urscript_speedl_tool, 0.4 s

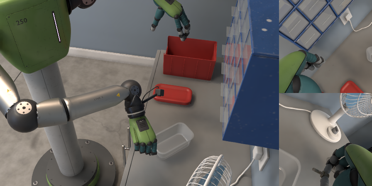R 25 871 564, -1 99 -13, 42 -12 -90, 0, tips 18 35 107, 19 56 107, 6 45 64, -10 42 58, -22 41 52. L 100 599 876, 0 100 0, -89 0 46, 96, tips 15 12 123, 21 -106 124, 4 -106 125, -13 -107 122, -28 -104 102. Camera 1781, 0 72 70, 100 0 0

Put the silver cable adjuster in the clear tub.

speedl(in_tool([0.043, -0.006, -0.026, -0.15, -0.04, -0.58]), a=5) # right
rq_move(254) # right
set_thumb([0.000, 0.000, 0.000]) # right
set_index([0.000, 0.000, 0.000]) # right
set_middle([0.000, 0.000, 0.000]) # right
set_ring([0.000, 0.000, 0.000]) # right
set_little([0.000, 0.000, 0.000]) # right
speedl(in_tool([0.000, 0.000, 0.000, 0.00, 0.00, 0.00]), a=5) # left
rq_move(0) # left
set_thumb([0.000, 0.000, 0.000]) # left
set_index([0.000, 0.000, 0.000]) # left
set_middle([0.000, 0.000, 0.000]) # left
set_ring([0.000, 0.000, 0.000]) # left
set_little([0.000, 0.000, 0.000]) # left
